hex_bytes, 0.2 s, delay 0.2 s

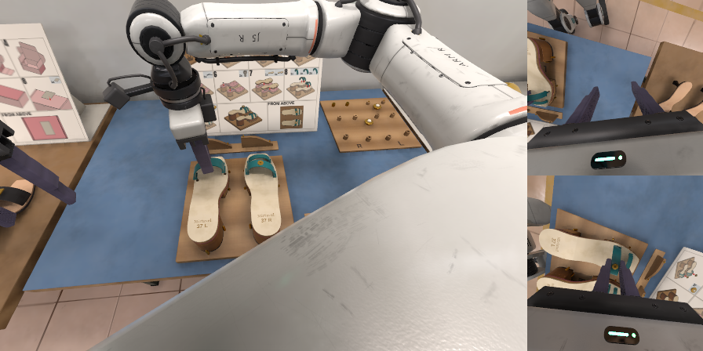R -130 362 289, 0 100 0, -29 0 96, 19. L -374 304 152, 0 100 0, -89 0 -46, 76. Head -31 55. Camera 462, 0 82 58, 100 0 0

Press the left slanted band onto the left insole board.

801801820800800800FFF800800800800800800677800800
